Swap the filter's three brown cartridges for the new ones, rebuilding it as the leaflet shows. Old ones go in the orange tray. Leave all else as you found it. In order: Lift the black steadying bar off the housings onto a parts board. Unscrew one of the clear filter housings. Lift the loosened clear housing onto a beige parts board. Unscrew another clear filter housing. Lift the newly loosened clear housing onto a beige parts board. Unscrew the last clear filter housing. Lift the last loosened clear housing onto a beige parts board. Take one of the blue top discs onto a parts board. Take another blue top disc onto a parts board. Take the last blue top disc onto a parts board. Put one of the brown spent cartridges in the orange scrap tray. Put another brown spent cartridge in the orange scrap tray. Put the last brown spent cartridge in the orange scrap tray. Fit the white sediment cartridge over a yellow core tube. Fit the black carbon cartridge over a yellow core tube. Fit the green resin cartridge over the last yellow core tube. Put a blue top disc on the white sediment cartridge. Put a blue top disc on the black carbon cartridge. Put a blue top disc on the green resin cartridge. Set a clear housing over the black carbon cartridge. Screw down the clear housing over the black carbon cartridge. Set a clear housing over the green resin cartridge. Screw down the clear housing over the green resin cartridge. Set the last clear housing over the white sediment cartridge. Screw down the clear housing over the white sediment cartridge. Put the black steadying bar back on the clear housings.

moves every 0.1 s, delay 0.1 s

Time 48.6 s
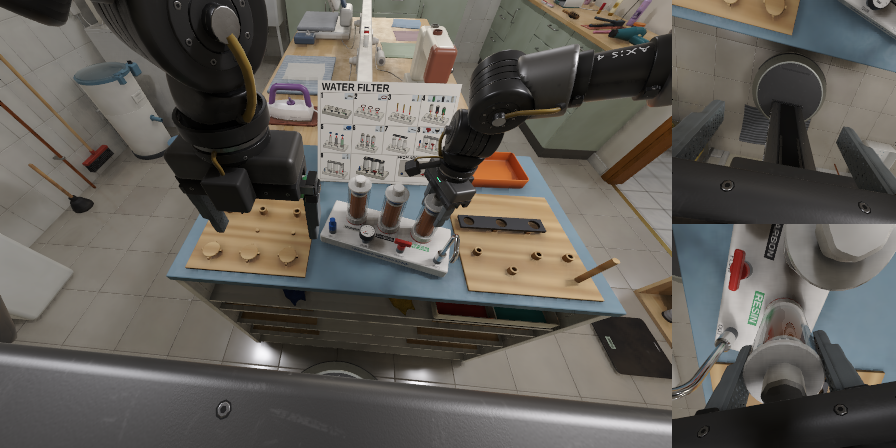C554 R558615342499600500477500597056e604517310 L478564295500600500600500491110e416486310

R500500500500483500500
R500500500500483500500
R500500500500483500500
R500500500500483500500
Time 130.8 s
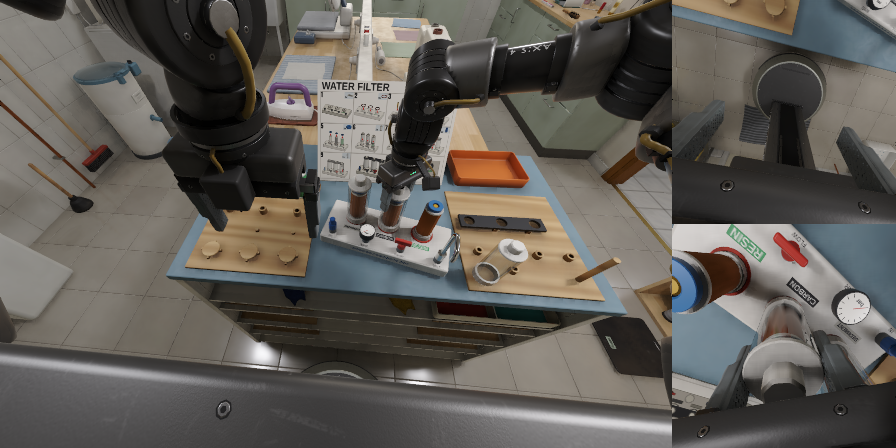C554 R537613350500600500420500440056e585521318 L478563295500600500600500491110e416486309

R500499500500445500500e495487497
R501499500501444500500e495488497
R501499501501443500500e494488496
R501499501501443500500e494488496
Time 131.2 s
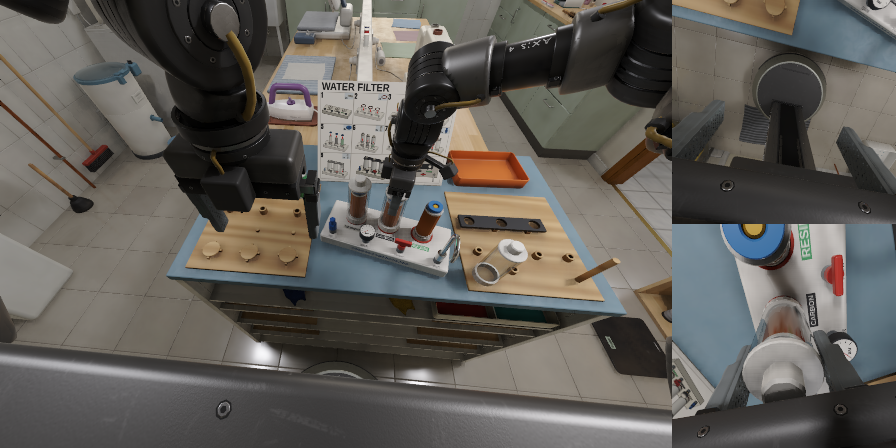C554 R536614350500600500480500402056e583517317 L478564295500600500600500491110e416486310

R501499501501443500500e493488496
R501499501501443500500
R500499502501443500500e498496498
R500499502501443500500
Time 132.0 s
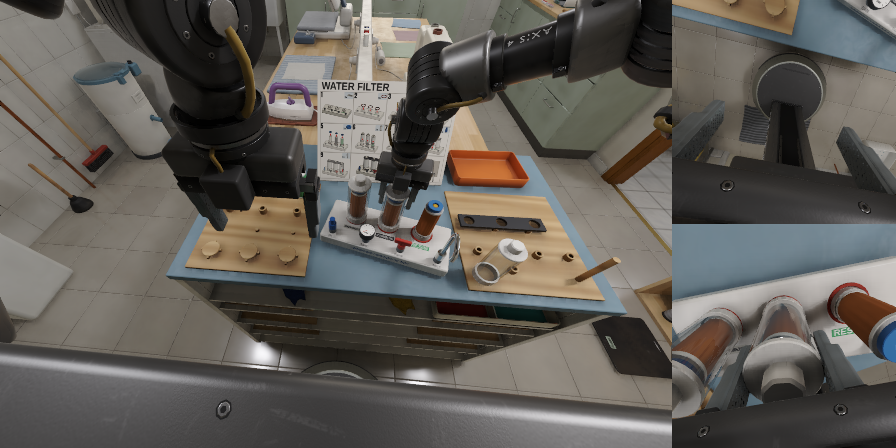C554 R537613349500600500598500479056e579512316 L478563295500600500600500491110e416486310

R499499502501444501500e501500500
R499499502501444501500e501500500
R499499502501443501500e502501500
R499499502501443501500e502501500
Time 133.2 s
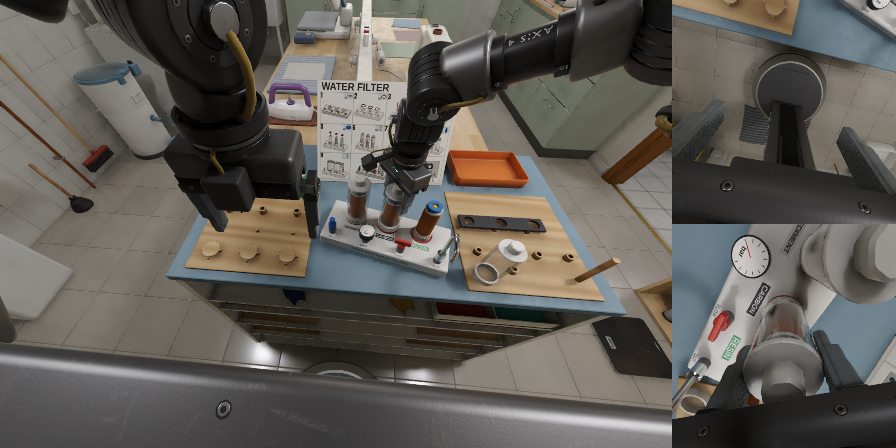C554 R537613350500600500449500586056e579511316 L478564295500600500600500491110e415486310

R498500500500479501500
R499500500500490501500
hold
hold
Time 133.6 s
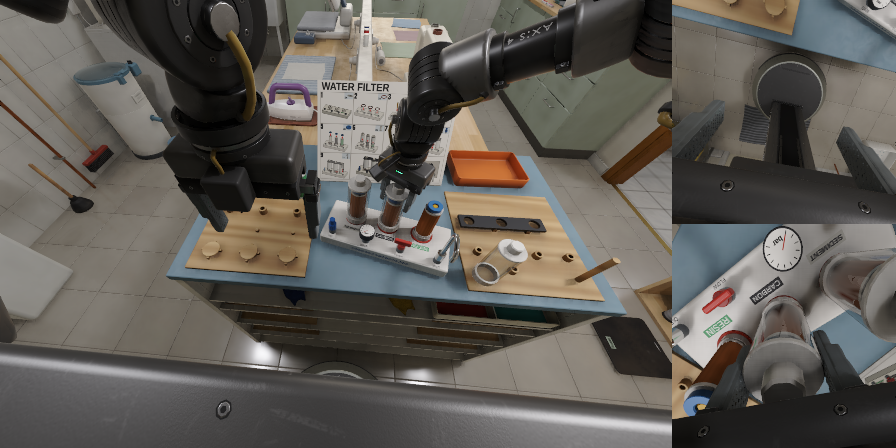C554 R537613350500600500424500565056e578510315 L478564295500600500600500491110e416486310

R499500500500500501514
R499500500500500501512
hold
hold
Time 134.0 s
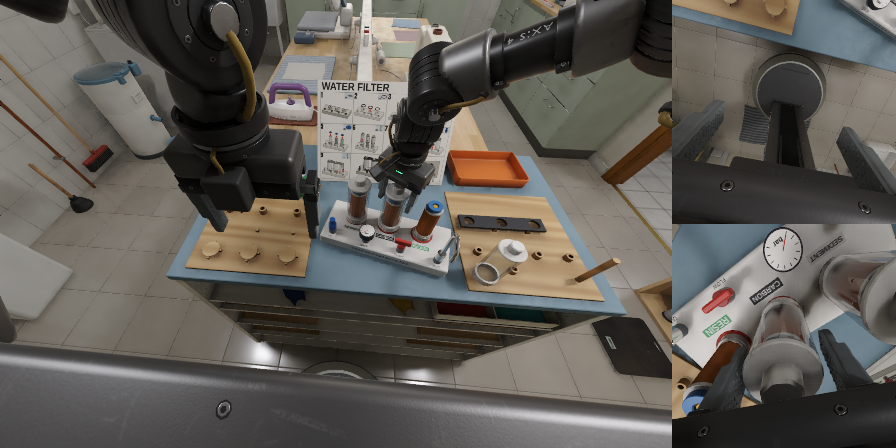C554 R537613350500600500424499565070e578509315 L478564295500600500600500491110e416486309

R500500500500501500500
R500499500500509500500
R500499500500518500500
R500500500500530500500
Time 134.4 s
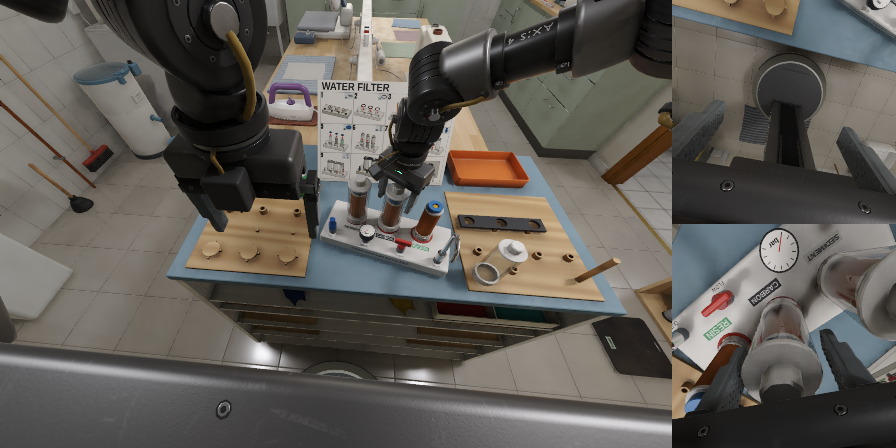C554 R536613350499600500429499571068e578510315 L478564295500600500600500491110e416486309

R500500500500540500500
R500500500500549500500
R500500500500554500500
R500500500499556500500e506510503
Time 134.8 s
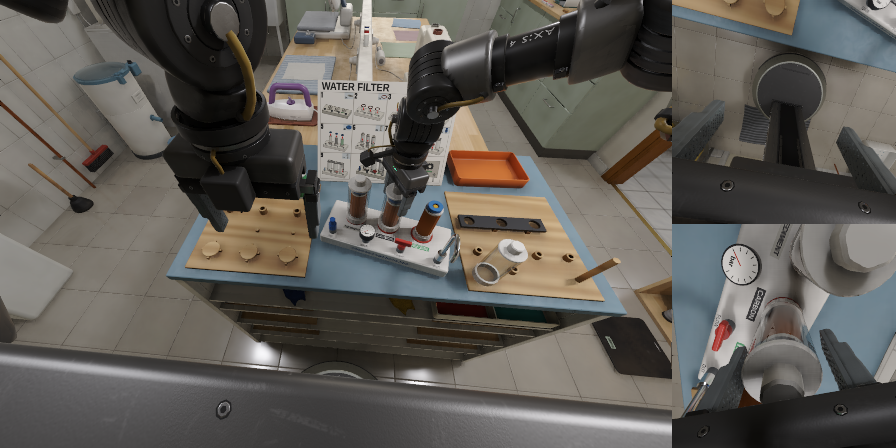C554 R537613350500600501479499598068e581513316 L478564295500600500600500491110e416486309

R500501499499557500500e505509502
R500500500500557500500
R500500500500556500500
R500500500500557500500
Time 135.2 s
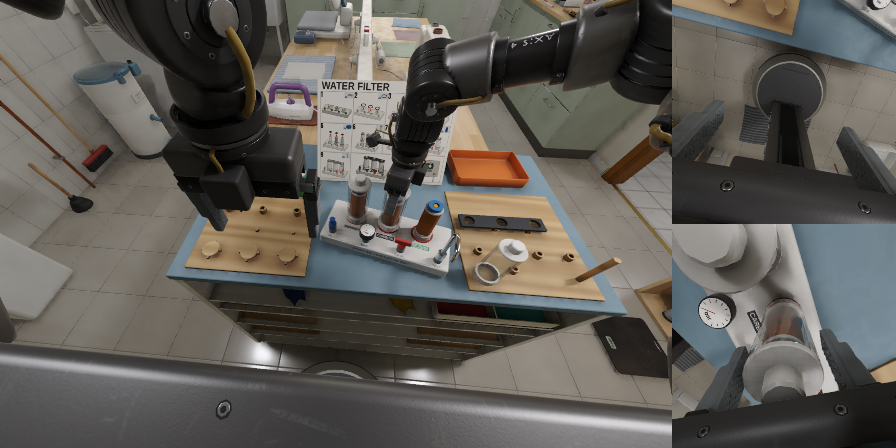C554 R536613350500600500554500584068e583516317 L478563295500600500600500491110e416485309

R500500500500557500500
R500500500500557500500
R500500500500556500500
R500500499500557500500e501503501
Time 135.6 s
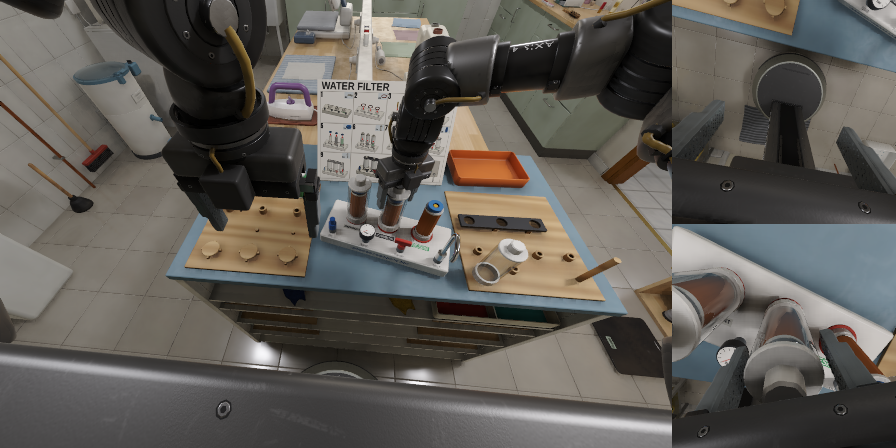C554 R536613350499600500597500522068e585521318 L478563295500600500600500491110e415485309

R500500500500557500500e499497500
R500500500500557500500e499500500
R499500500500556500500e499499500
R500500500500557500500
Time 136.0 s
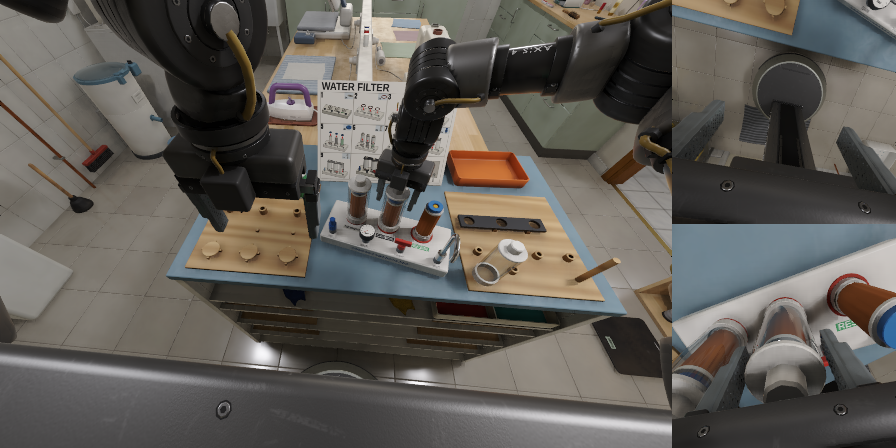C554 R537613350500600501585500447068e586523319 L478564295500600500600500491110e416485310

R500499500500557500500e499497499
R500500500499557501500e500498499
R500500499499556501500e501500500
R500499500500557500500e500499500
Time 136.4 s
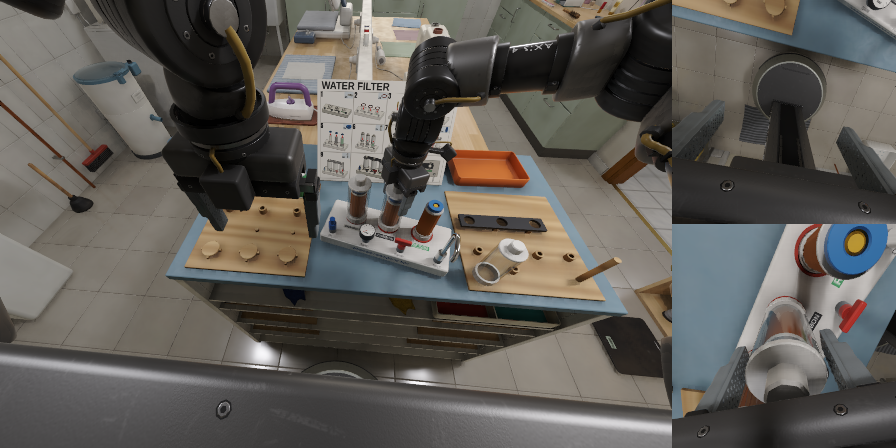C554 R536613350499600500523500403068e585522318 L478563295500600500600500491110e416486309

R500500500500557500500e500500500
R500500500500557500500e500501500
R500500499499556500500e500499500
R500500499499553500500e500501500
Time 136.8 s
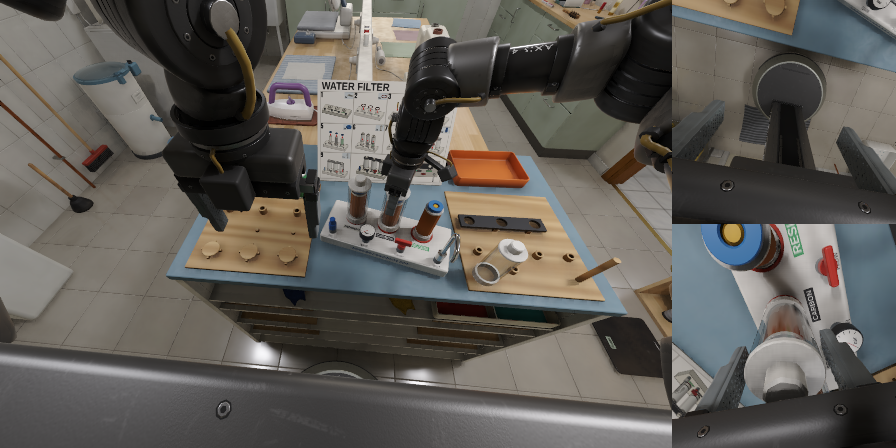C554 R537613350500600500448500415068e586523319 L478564295500600500600500491110e416486309

R500500500500547500500e502504501
R500500500500538500500e503506501
R500500500500527500500e501500500
R500500500500515500500e499498499
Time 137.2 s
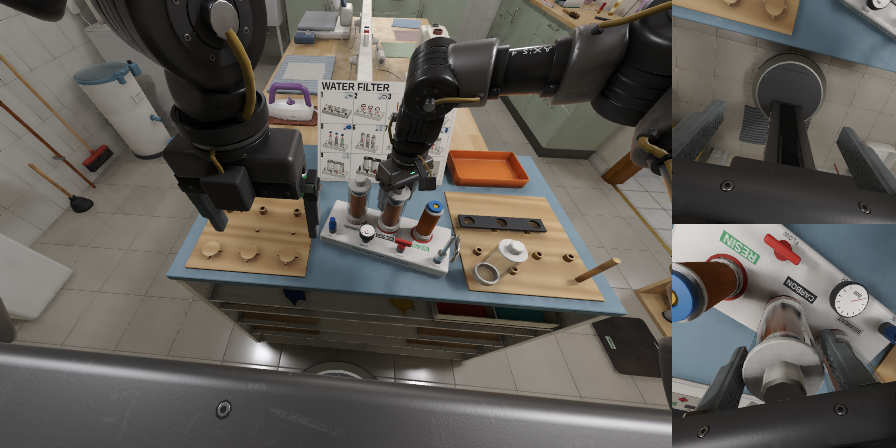C554 R537613350500600500409500459068e586524319 L478564295500600500600500491110e416486309

hold
hold
hold
hold
R500500500500500500460
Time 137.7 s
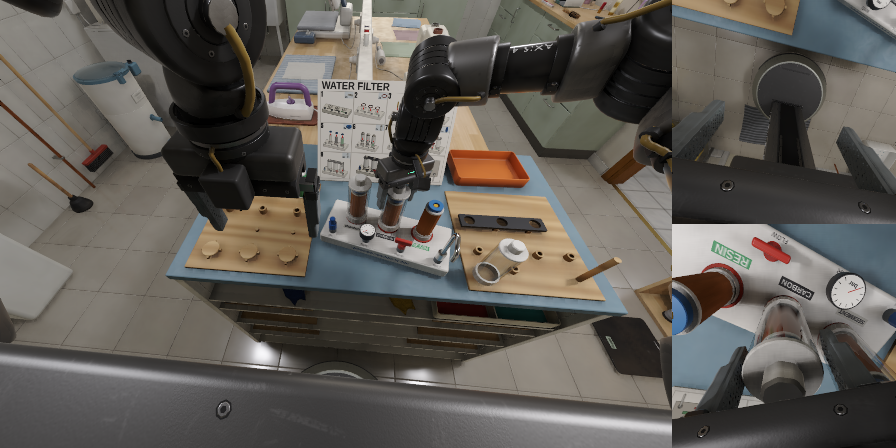C554 R537612350500600500406500467068e586523319 L478563295500600500600500491110e416485309

R500500500500500500460
R500500500500500500460
R500500499500500500460
R500500499500500500490
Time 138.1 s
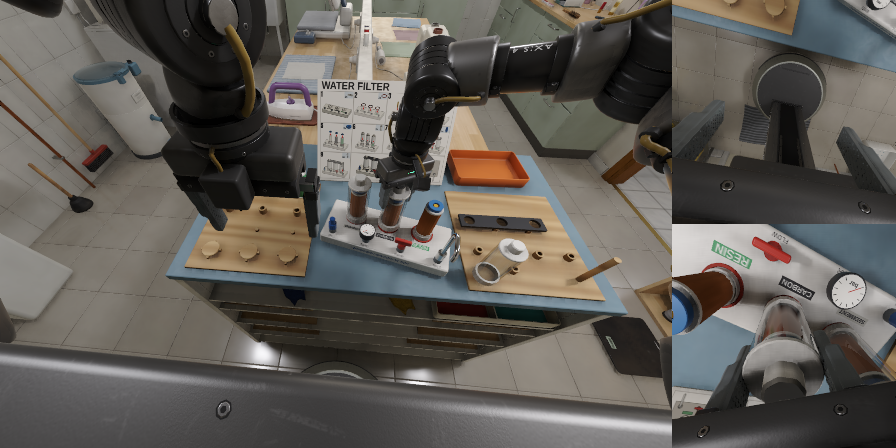C554 R537612350500600500406500467056e586523319 L478563295500600500600500491110e415485309

R500500499500500500490
R500500499500495500490
R500499500500487500500
R500499500500475500500
R500498500500465500500
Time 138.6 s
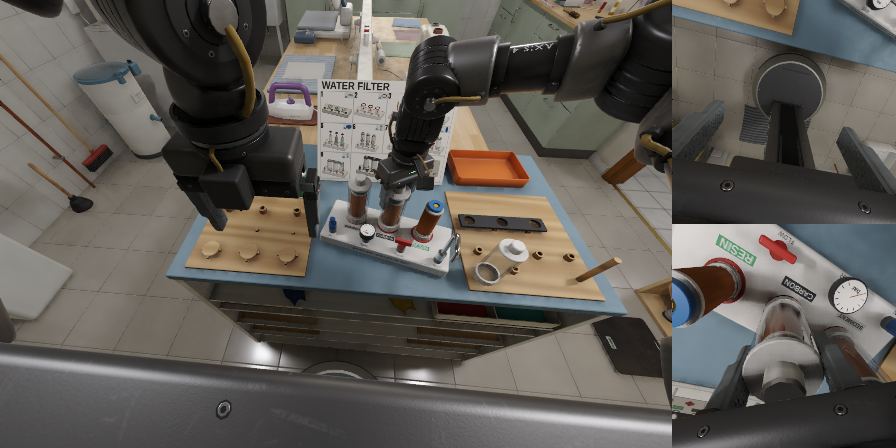C554 R537612350500600500410500456056e586523318 L478563295500600500600500491110e416485309

R500498500500455500500e496488497
R500497500500449500500
R500496500500445500500
R501496500500443500500
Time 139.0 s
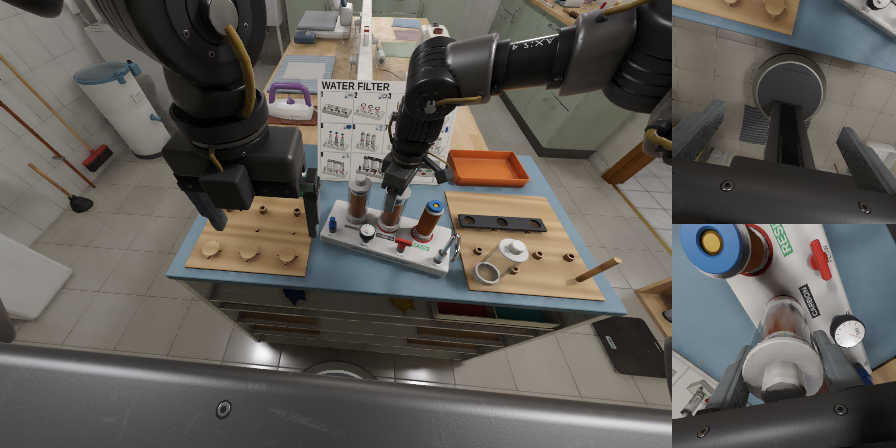C554 R536612350500600500453500412056e584519318 L478563295500600500600500491110e416485309

R501496500501443500500e494485496
R501496501501443500500e493484495
R501496501501443500500e493485495
R501496501501443500500e493486495
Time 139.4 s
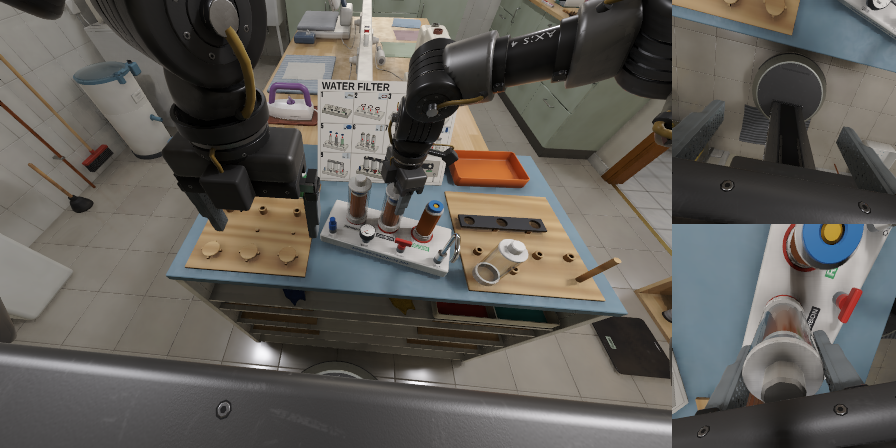C554 R536612349499600500529500404056e582515317 L478563295500600500600500491110e416485309

R501496502501443500500
R501496502501444500500e497493498
R501496502501444500500e499495498
R500496503501443500500e502499499
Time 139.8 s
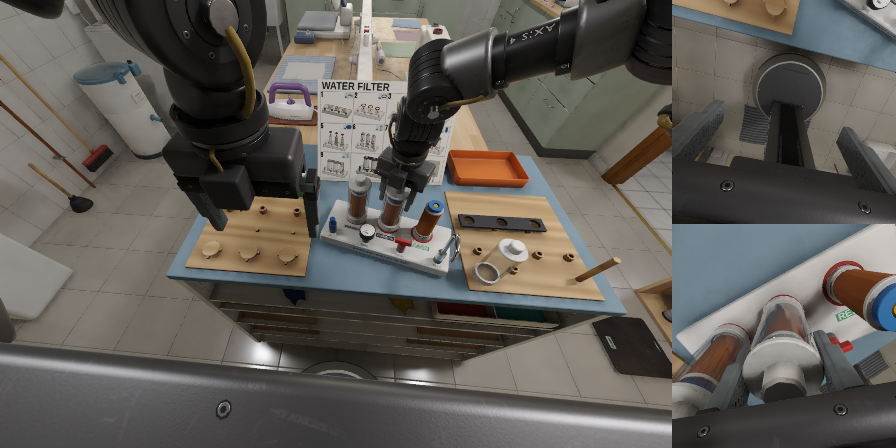C554 R537613349500600499588500452056e580511316 L478563295500600500600500491110e416486309

R500496503501443500500e501498499
R500496503501443501500e501497499
R500496503501443501500e501496499
R499496503501443501500e500495498
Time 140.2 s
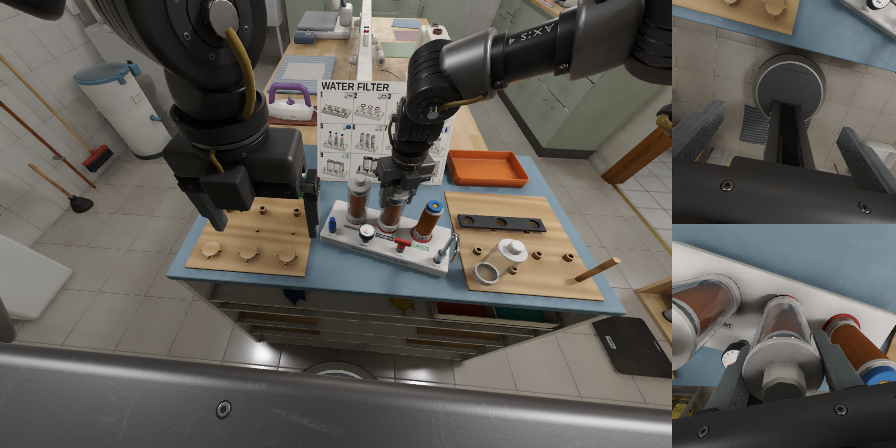C554 R537613349500600499596500528056e579511316 L478564295500600500600500491110e415486309

R499496503501443501500e502499499
R499496502501443501500e501498498
R498496502501444501500e503500499
R498496502501443501500e501497498
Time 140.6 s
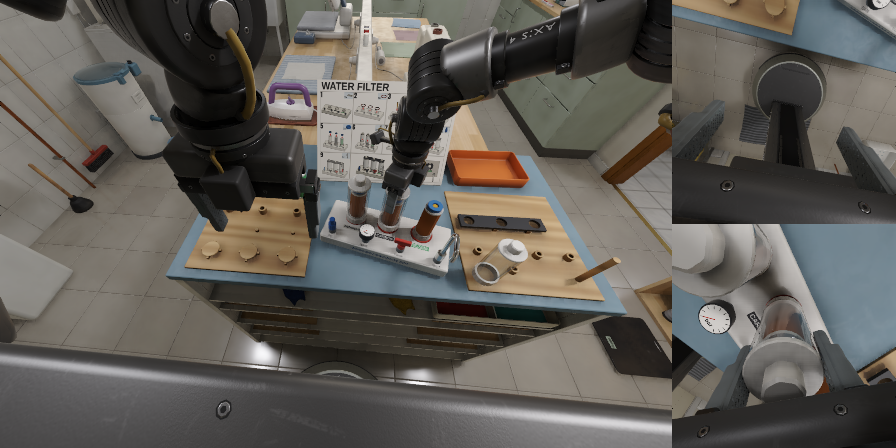C554 R537612349500600500549500587056e579511315 L478563295500600500600500491110e415485309

R498496502500443501500e502499499
R498496501500443501500e501497499
R498496501500445501500e503500500
R498496501500449501500e502499500
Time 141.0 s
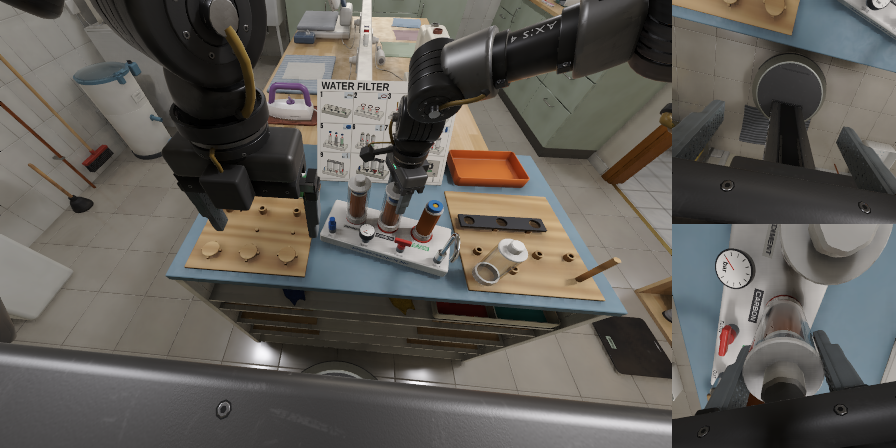C554 R537612349500600500473500596056e579511315 L478563295500600500600500491110e415486309

R498496500500458501500e500498499
R498496500500468501500
R498496500500479501500
hold
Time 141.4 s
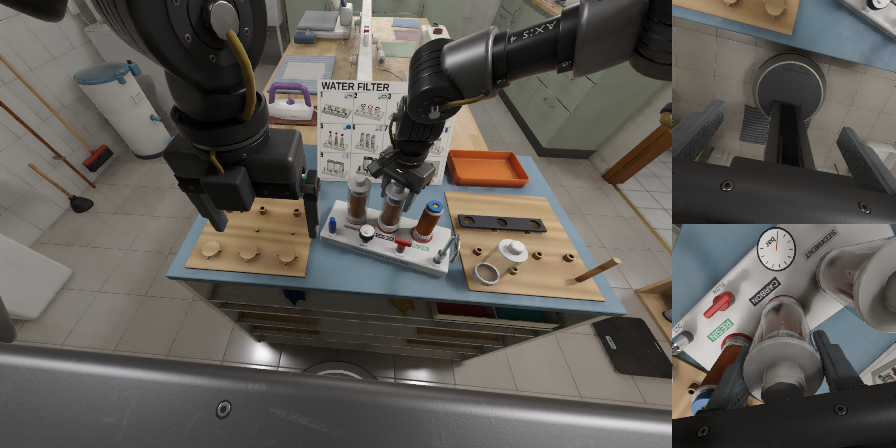C554 R537612349500600500428500569056e579510315 L478564295500600500600500491110e415486309

hold
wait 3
R498498500500500500515
R498499500500501500512
R499500500500508501500
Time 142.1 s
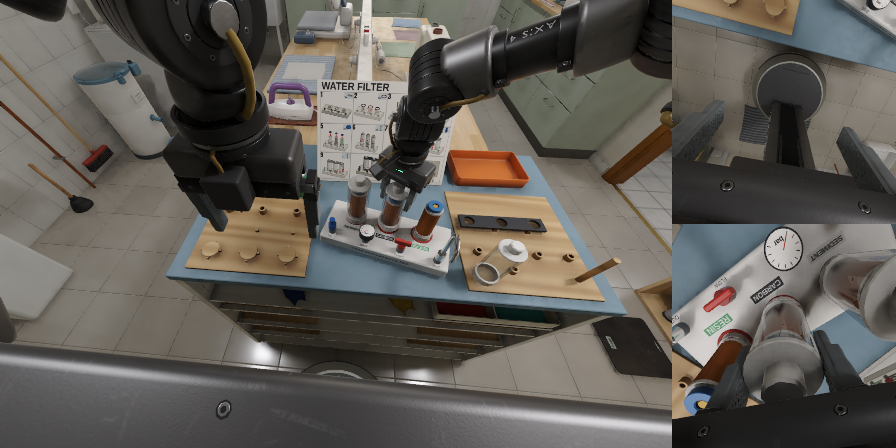C554 R537612349500600500424500565056e578510315 L478564295500600500600500491110e415486309

R499500500500518500500
R500501500500529500500
R501501500500538500500
R501500499500546501500
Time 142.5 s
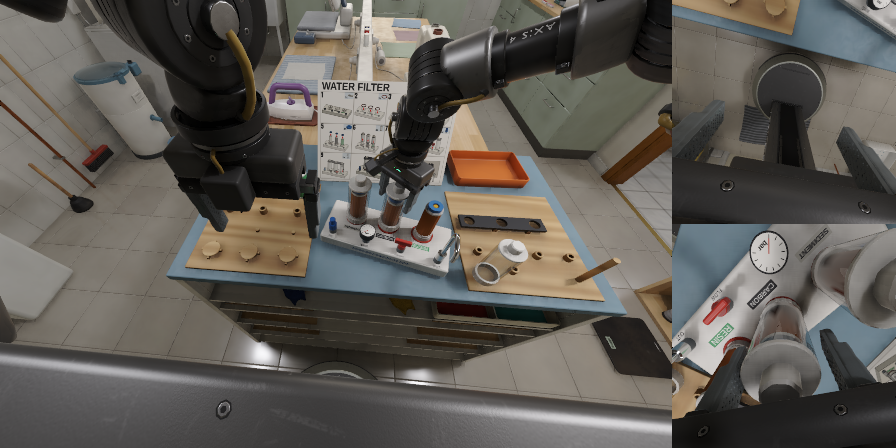C554 R536612350500600500440500580068e580511315 L478564295500600500600500491110e416486309

R501500499500552500500
R500500499499554500500
R500500500499554500500
R500500500500555500500e505508502
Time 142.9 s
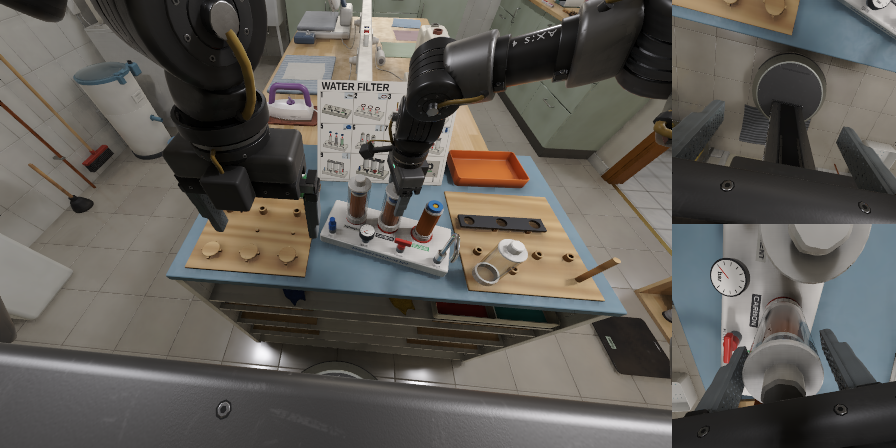C554 R536612350499600500503500600068e582516317 L478564295500600500600500491110e415486309

R500500500500554500500
R500500499500554500500
R500500500500554500500
R500500500500554500500
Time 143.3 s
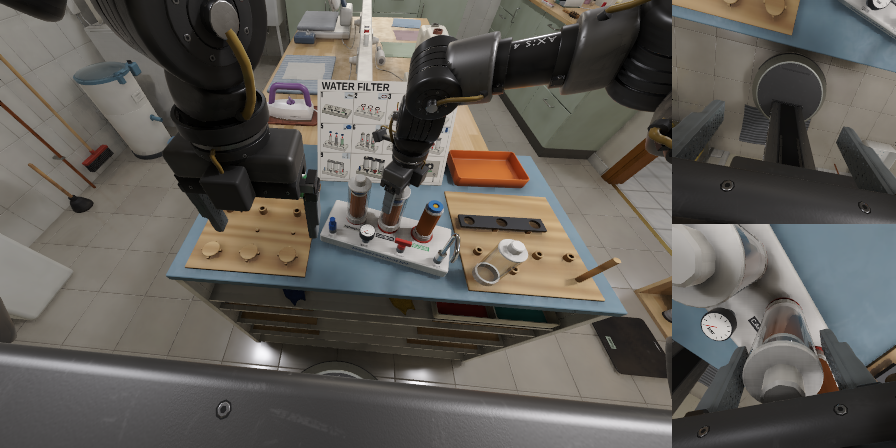C554 R537612350499600500570500571068e585519318 L478564295500600500600500491110e416486309

R500500500499555500500
R500500500499554500500e499500500
R500500500500554500500e498497499
R500499499500554500500e499498500
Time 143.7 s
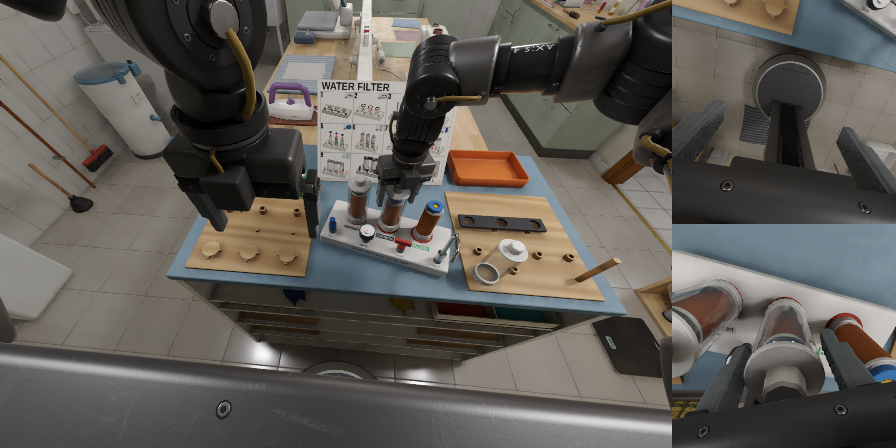C554 R537612350499600500600501505068e586523318 L478564295500600500600500491110e415486309

R500499499500554500500e500499500
R500499500500554500500
R500500500500555500500e499499500
R500500500500554500500e499498500
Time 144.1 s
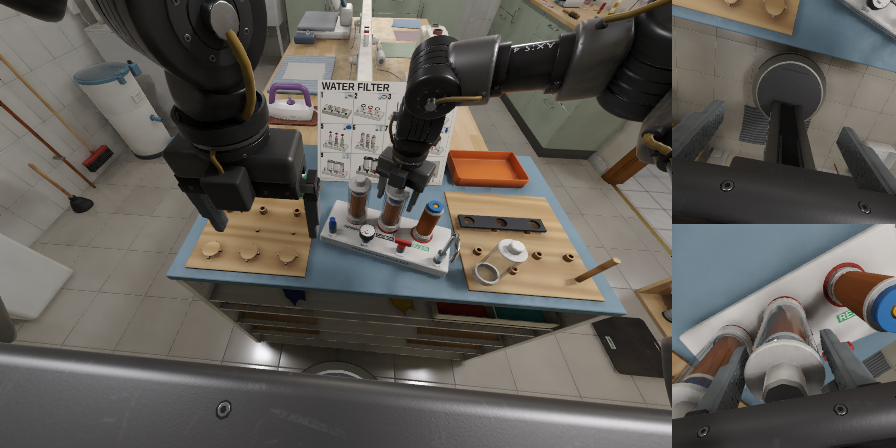C554 R537612350500600500577501436068e586522319 L478564295500600500600500491110e416486309

R500500500500554500500e499501500
R499500500499554500500e499499500
R500500500499554501500
R500499500500551500500e501501500
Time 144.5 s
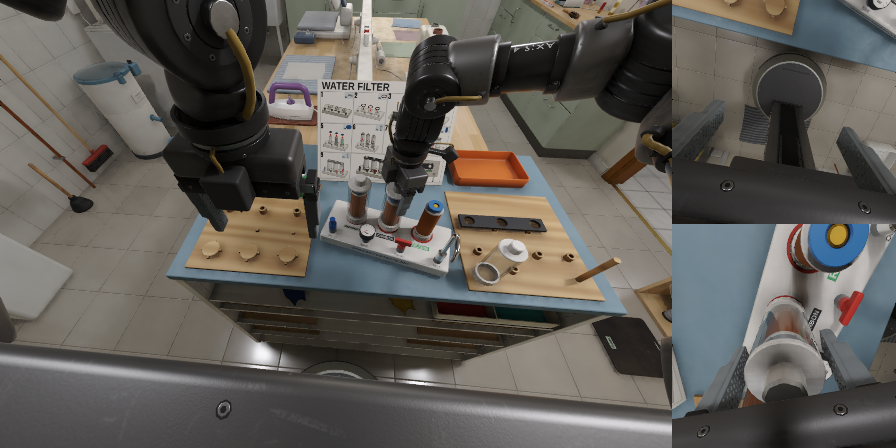C554 R537612350500600500513500401068e586522319 L478564295500600500600500491110e416486309

R501501499500545500500e499497499
R500500500500535500500e497494498
R500499500500526500500
R500500499500515500500
